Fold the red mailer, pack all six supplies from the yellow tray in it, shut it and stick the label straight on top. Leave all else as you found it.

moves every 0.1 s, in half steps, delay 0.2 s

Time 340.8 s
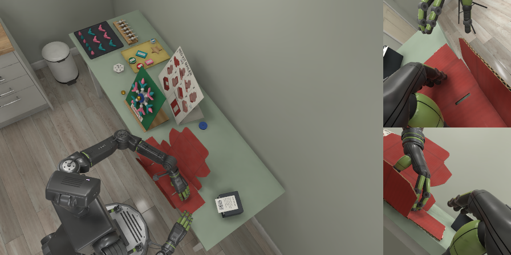C562 R523890312539564566532423555096t515488623i521606624m504607625r487607622l471605602e435893231 L516895353502600499442502581096t515512623i521395625m504396625r488393622l472397603e437846409

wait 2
Lm503498501
hold
Lt500498500
Lm503498501
Lt500498500
Lt500497501m503497501
Lt500497501
hold
Lt500498500
hold
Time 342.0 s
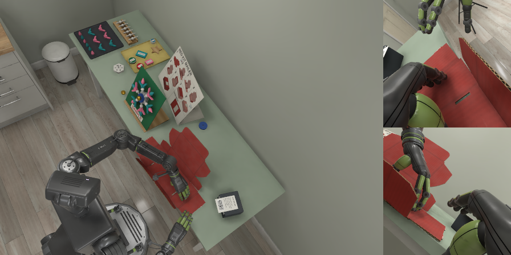C562 R523890312539564566532423555096t515488623i521606624m504607625r487607622l471605602e435893231 L516894353502600498442503581096t515509623i521395625m504395626r488393622l472397603e436846409

Lm502497500
Lt500499500
hold
hold
Lm502498500
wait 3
Lm501498500
hold
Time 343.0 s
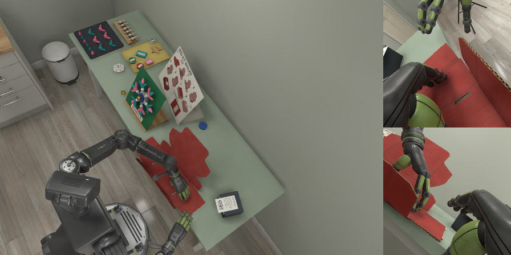C562 R523890312539564566532423555096t515488623i521606624m504607625r487607622l471605602e435893231 L516895353502600499442502581096t515509623i521395625m504393625r488393622l472397603e437846409

hold
hold
Lt501499501
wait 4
Lt502499500
